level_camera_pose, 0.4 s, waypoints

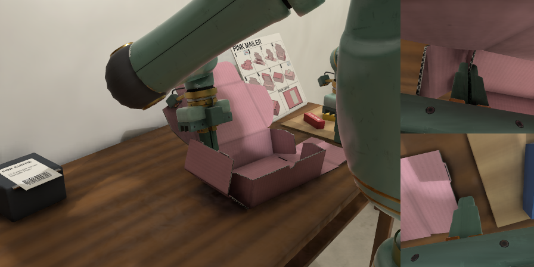R 362 430 1012, 0 100 0, 80 0 61, 0. L 24 397 815, 16 96 -22, 80 0 61, 2. Base. Camera 463, 0 38 92, 100 0 0
R591607503500600500580500561000 L506599454516596478580500561002 B500500500

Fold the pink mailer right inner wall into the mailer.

R590608503 L507600452508599488580501561000
